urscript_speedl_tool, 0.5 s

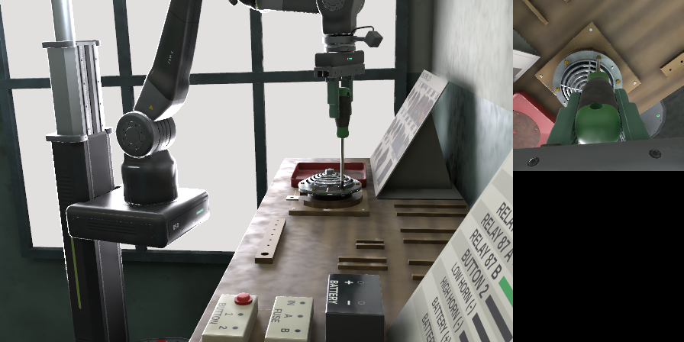R 168 159 1182, 1 100 0, -70 0 -71, 31. Base. Camera 378, -1 23 97, 100 4 0

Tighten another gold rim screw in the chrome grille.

speedl(in_tool([0.005, -0.008, 0.000, 0.00, 0.00, 2.08]), a=5)
rq_move(205)
set_base([0.000, 0.000, 0.000])
